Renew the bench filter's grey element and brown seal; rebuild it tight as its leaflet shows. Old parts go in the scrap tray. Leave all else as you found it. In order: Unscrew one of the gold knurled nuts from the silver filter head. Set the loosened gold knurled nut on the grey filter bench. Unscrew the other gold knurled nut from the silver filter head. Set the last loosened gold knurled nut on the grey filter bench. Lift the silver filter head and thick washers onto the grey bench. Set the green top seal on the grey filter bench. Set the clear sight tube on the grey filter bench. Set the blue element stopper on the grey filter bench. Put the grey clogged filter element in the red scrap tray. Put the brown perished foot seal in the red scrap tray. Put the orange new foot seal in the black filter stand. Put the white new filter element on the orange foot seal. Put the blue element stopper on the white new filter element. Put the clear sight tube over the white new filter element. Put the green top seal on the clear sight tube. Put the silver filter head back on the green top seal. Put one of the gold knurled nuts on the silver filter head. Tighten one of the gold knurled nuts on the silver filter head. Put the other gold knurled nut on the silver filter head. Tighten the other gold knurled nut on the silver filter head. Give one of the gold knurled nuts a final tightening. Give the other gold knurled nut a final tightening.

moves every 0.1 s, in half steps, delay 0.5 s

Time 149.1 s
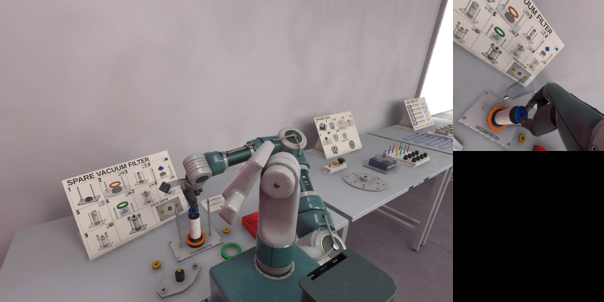C521 R469622430515599508449500586004t515532624i516557625m506545563r490543556l478542551e552568437

R499514498
R499512496
R499508496
hold
hold
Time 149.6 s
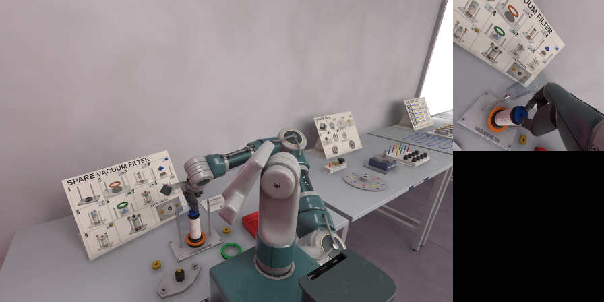C521 R469624430513599509449499586004t515532624i516557625m506545563r490543556l478542551e552569438

Rt501506499i501495499
Rt500499500i500499500
Ri500501500
Rt500498500i500502500
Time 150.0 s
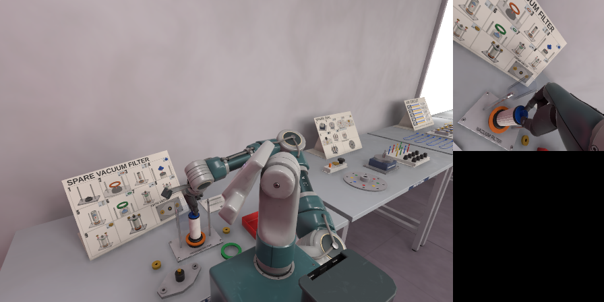C521 R469627430512599509449498586004t515532624i516557625m506545563r490543556l478542551e552571438

Rt500498500
Rt500497500i499503500
Rt501491500i499512500m500499504r500498504l500499503
Rt501486500i499520499r500499504
Rt500483500i499528499m500499508r500498507l501498506
Rt500483500i500530497r500500504l501499504
Rt500483500i500519499m500500506r500500504l500500503
Rt500483500i500511501m500500504r500500502l500500502
